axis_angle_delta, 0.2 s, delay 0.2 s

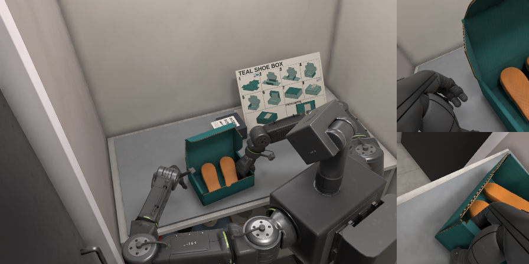R 455 -82 34, -3 -21 -98, 13 97 -21, 4, tips 13 29 104, 16 46 105, 3 45 104, -10 45 102, -24 42 92. L 517 190 160, -5 -33 -94, -98 22 -2, 44, tips 13 -11 105, 18 -67 105, 4 -68 105, -11 -68 102, -23 -70 92. Base. Camera -301 579 1203, 64 -38 -67, -57 -81 -9

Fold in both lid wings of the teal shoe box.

right position: 0.0 -0.1 -0.4; rotation: -0.96 0.19 -0.23 1.4; gripper: 0.0; thumb: 0.3 3.3 -1.7; index: 0.0 -1.8 -0.9; middle: 0.1 -0.9 -0.5; ring: 0.1 -0.2 -0.1; little: 0.1 0.0 -0.1
left position: 1.4 -0.4 0.1; rotation: -0.71 -0.07 0.70 13.4; thumb: 0.0 0.0 0.0; index: 0.0 0.0 0.0; middle: 0.0 0.0 0.0; ring: 0.0 0.0 0.0; little: 0.0 0.1 0.0
base: 0.0 0.0 0.0
